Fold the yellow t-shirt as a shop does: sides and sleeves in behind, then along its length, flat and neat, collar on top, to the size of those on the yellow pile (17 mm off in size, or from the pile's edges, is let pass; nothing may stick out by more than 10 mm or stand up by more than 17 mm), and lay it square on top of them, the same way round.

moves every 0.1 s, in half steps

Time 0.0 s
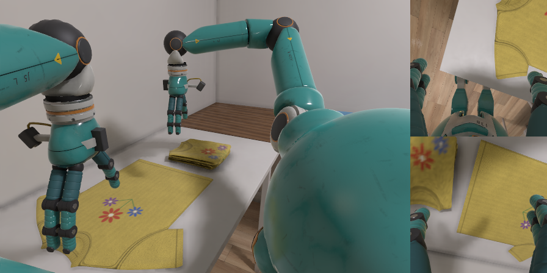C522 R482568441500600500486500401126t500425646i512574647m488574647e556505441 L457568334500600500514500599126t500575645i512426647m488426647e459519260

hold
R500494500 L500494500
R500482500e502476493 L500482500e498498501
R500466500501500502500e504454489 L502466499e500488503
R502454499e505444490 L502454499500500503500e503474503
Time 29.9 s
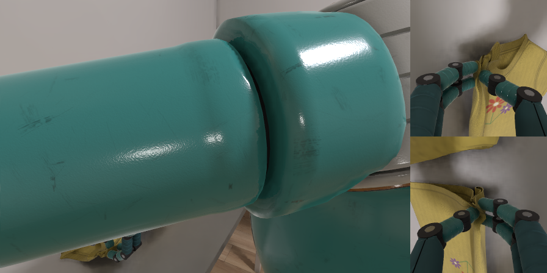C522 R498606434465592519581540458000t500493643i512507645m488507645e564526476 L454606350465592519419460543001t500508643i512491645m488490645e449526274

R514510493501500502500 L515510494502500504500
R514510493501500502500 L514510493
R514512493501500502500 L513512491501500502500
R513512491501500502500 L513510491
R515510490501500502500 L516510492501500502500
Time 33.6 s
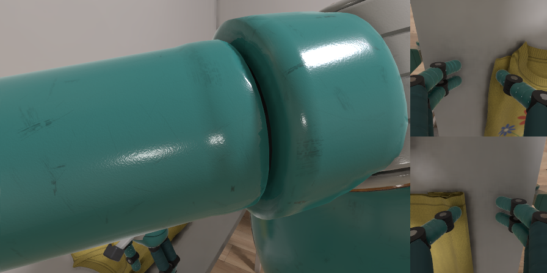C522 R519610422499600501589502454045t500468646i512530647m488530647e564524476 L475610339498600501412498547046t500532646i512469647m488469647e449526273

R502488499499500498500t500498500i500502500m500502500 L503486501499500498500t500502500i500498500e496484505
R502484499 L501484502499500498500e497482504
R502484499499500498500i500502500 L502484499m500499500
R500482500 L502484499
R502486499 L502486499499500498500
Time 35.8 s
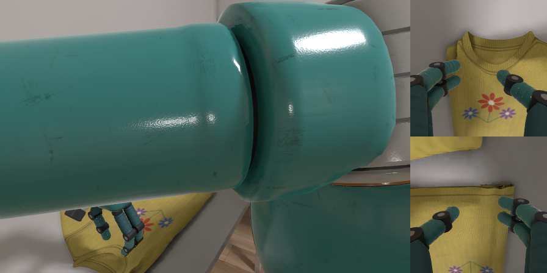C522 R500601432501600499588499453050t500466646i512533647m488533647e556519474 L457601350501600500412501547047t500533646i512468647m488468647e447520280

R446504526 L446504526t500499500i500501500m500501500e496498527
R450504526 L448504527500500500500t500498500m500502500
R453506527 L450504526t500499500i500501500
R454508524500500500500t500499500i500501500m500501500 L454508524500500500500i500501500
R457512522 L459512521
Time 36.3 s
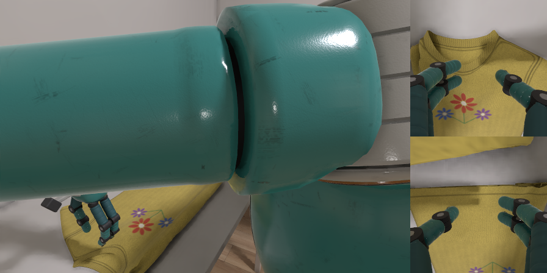C522 R485603440502600499589498454052t500465646i512534647m488534647e549521471 L442603358502600499412502547044t500531646i512470647m488470647e446521287

R462518522 L462518518
R468526517 L467524515500500500500
R473530514 L472530515i500501500
R477530512 L476528515
R479526511500500500500 L480526513
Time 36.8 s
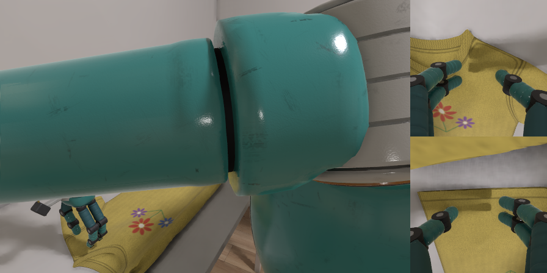C522 R477608444502600499589497454053t500464646i512534647m488534647e543526467 L434608362502600499412503547044t500531646i512470647m488470647e447526294

R484520508 L486520507
R489514506 L489516506
R495508503 L492508502
hold
hold
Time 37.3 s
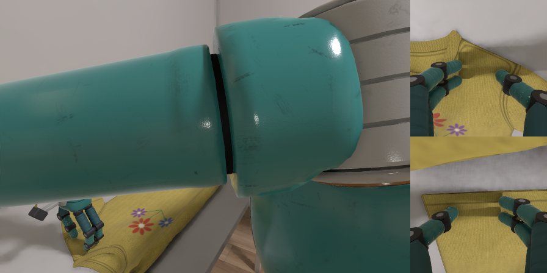C522 R474612446502600499589497454053t500464646i512534647m488534647e541528465 L431612363502600499412502547043t500531646i512471647m488470647e447528296

hold
R500502500 L501502502
R499506498 L500506500
R499508498 L502508499
R500508500 L502510499
R500508500 L502508499
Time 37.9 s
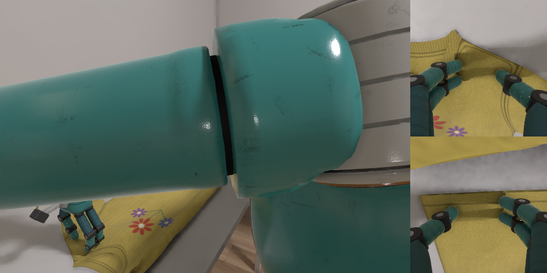C522 R474614446502600499588497453053t500464646i512534647m488534647e540529465 L431614363502600499412502547043t500531646i512471647m488470647e447529296

R502508499t500501500i500499500m500499500 L502508499t500498500i500501500m500501500
R504506498t500504499i500496499m500496499 Lt500495499i500503499m500504499
R505506497t500508499i500493499m500493499 L504506498t500491498i500507499m500507499
R505506497t500514497i500489498m500489498 L505506497t500486496i500511497m500511497
R506504499t500519495i500485497m500485497 L504506495t500483495i500513497m500514497
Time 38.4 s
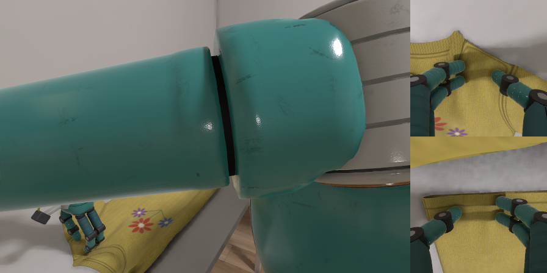C522 R475615445502600499589498454041t500471644i512529646m488529646e541529465 L431615363502600499412502547030t500523644i512476646m488476646e447529296

R506504499t500517496i500486497m500486497 L503504496i500511497m500512497
R504502500 L501502497t500492498i500507499m500508499
R504500498t500503501i500495500m500495500 L502500499t500499501i500503501m500503500
R504500498t500499502i500499501m500499501 L504500498t500502502i500500501m500500501
R504500498t500496503i500502502m500502502 Lt500504503i500498502m500498502
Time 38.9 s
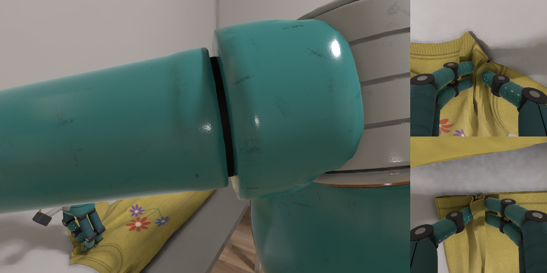C522 R476615445502600499589498454012t500486641i512515644m488515644e542530466 L432615363502600499412502547008t500511641i512487644m488486644e447529296

R505500497t500494503i500505502m500504502 L503502496t500506503i500496502m500496502
R505502497t500492503i500506502m500506502 L504502495t500507503i500495502m500495502
R505504497t500496502i500503501m500503501 Lt500504502i500496502m500497502
R505504497t500496502i500502501m500502501 L504504498t500504502
R505504497t500500501i500500501m500499501 Lt500500501i500500501
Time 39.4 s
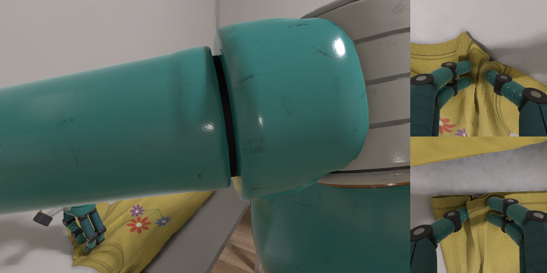C522 R477615444502600499588498453021t500481644i512519646m488519646e542529466 L433615362502600499412502547016t500517644i512483646m488483646e447529295

R506506499t500507498i500495499m500494499 L504506498t500495499i500504499m500504499
R506506499t500515495i500489497m500489497 Lt500490496i500508497m500507497
Rt500516494i500488496m500488496 Lm500507498
Rt500510497i500492498 L501504497t500495498i500505499
Rt500502500i500497500m500497500 Lt500500501i500501501m500501501
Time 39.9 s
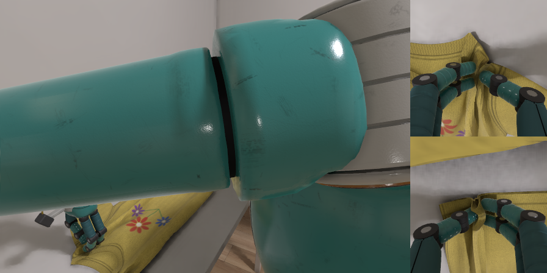C522 R478615444502600499588497453000t500493641i512511643m488510643e543529467 L434615362502600499412502547003t500509642i512490644m488490644e447529295

Rt500498502i500500501m500500501 Lt500501501i500499501m500499501
Rt500497502i500501501m500501501 Lt500502502i500498501m500498501
Rt500497502i500501501m500502501 Li500498501m500498501
Rt500497502 Lt500502501
Rt500497502i500502502m500502502 Lt500503501i500498501m500498501
hold
Rt500497501i500502501 Lt500500501i500500501m500500501
Rt500497501i500502501m500502501 Lt500496500i500503500m500502500
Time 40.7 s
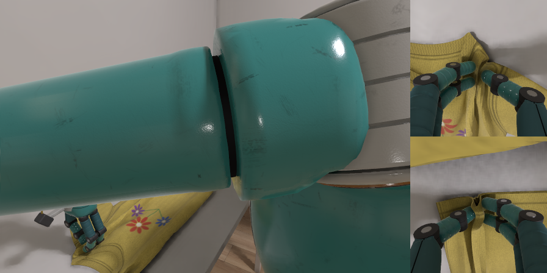C522 R478615444502600499588498453005t500489644i512512645m488511646e543529467 L434615362502600499412502547006t500512643i512488645m488488645e447529294

R502504499t500498501i500501501m500501501 L502504499t500491497i500507498m500507498
Rt500503499i500497499m500497499 Lt500484492i500512495m500512495
R502504499t500509497i500493498m500493498 L501504497t500487494i500511496m500511496
Rt500511496i500492497m500492497 Lt500490495i500508497m500509497
R502504499t500514493i500489495m500489495 Lt500485492i500512495m500512495
